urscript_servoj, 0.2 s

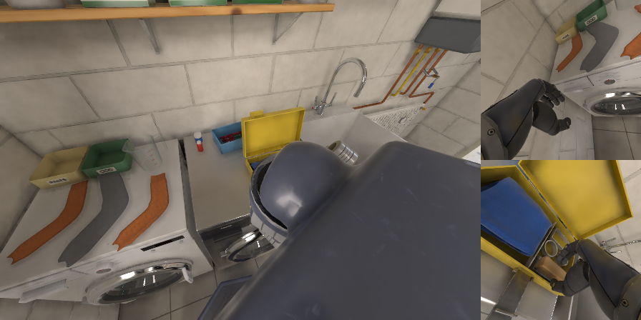R joints 89 19 14 107 25 -96 -63, 94 -616 62, -14 -22 -96, 80 -59 2, 40, tips 16 18 124, 24 73 126, 7 73 126, -10 41 65, -21 39 59. L joints 21 21 5 117 23 -101 -25, 454 290 114, 9 -2 -100, -98 18 -9, 36, tips 15 -21 124, 21 -72 125, 4 -72 125, -12 -73 122, -28 -75 109. Torso joints 591. Base. Head -56 47. Camera 77 -67 602, 39 -56 -73, -82 -57 0
servoj([1.5577, 0.3399, 0.2406, 1.8687, 0.4286, -1.6808, -1.0941]) # right
rq_move(149) # right
set_thumb([0.016, 0.018, 0.124]) # right
set_index([0.024, 0.073, 0.126]) # right
set_middle([0.007, 0.073, 0.126]) # right
set_ring([-0.010, 0.041, 0.065]) # right
set_little([-0.021, 0.039, 0.059]) # right
servoj([0.3745, 0.3586, 0.0894, 2.0505, 0.3965, -1.7667, -0.4414]) # left
rq_move(159) # left
set_thumb([0.015, -0.021, 0.124]) # left
set_index([0.021, -0.072, 0.125]) # left
set_middle([0.004, -0.072, 0.125]) # left
set_ring([-0.012, -0.073, 0.122]) # left
set_little([-0.028, -0.075, 0.109]) # left
set_torso([0.591])
set_base([0.000, 0.000, 0.0000])
set_head([-0.9690, 0.8157])

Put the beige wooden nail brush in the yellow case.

servoj([1.5185, 0.3554, 0.2241, 1.9524, 0.4066, -1.7485, -1.0085]) # right
rq_move(143) # right
set_thumb([0.015, 0.018, 0.124]) # right
set_little([-0.021, 0.040, 0.059]) # right
servoj([0.3744, 0.3597, 0.0893, 2.0482, 0.3961, -1.7660, -0.4416]) # left
set_ring([-0.012, -0.072, 0.122]) # left
set_little([-0.028, -0.074, 0.110]) # left
set_base([0.000, 0.000, 0.0001])
